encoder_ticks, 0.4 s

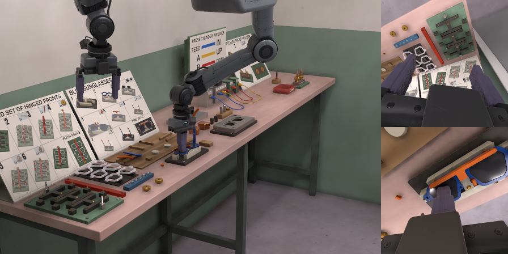R joints -1 19 -41 81 -31 -64 91, 283 -121 43, 0 0 -100, -34 -94 0, 0. L joints 10 101 -44 141 -51 -21 -84, 249 383 366, 14 -3 -99, 53 84 5, 94. Torso joints 711. Base. Camera -836 1622 776, 50 -81 -30, -85 -52 -1
2032,2259,1583,2968,1693,1321,3085,0,2158,3202,1549,3653,1467,1805,1087,94,711,0,0,2048

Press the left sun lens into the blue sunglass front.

2045,2263,1565,2950,1695,1337,3097,0,2159,3203,1549,3653,1467,1806,1087,94,711,0,0,2048
